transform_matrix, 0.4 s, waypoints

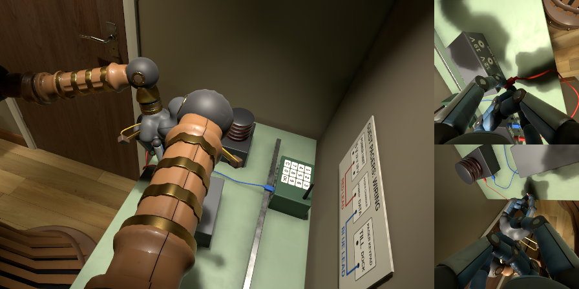R 562 -193 337, 23 62 -75, -95 31 -4, 0, tips 0 35 115, 23 0 179, 0 -7 139, -22 0 179. L 547 -114 134, 9 -35 -93, -90 37 -23, 0, tips 0 -35 115, 13 0 179, 0 7 140, -14 0 180. Base. Camera 318 -643 832, 42 55 -72, 86 -49 13
right matrix: -0.211 -0.949 0.233 0.562 -0.719 0.313 0.621 -0.193 -0.662 -0.036 -0.749 0.337; gripper: 0.000; thumb: 0.000 0.035 0.115; index: 0.023 0.000 0.179; middle: 0.000 -0.007 0.139; ring: -0.022 0.000 0.179
left matrix: -0.426 -0.900 0.093 0.547 -0.861 0.372 -0.347 -0.114 0.278 -0.228 -0.933 0.134; gripper: 0.000; thumb: 0.000 -0.035 0.115; index: 0.013 0.000 0.179; middle: 0.000 0.007 0.140; ring: -0.014 0.000 0.180
base: 0.000 0.000 0.000

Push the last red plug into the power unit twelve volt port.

right matrix: -0.211 -0.949 0.236 0.569 -0.720 0.314 0.619 -0.173 -0.661 -0.039 -0.749 0.321; thumb: 0.000 0.034 0.121; middle: 0.000 -0.013 0.131; ring: -0.022 0.001 0.179
left matrix: -0.203 -0.977 0.068 0.585 -0.778 0.118 -0.617 -0.095 0.595 -0.178 -0.784 0.167; thumb: 0.000 -0.034 0.121; index: 0.005 0.000 0.175; middle: 0.000 0.013 0.131; ring: -0.005 -0.001 0.175
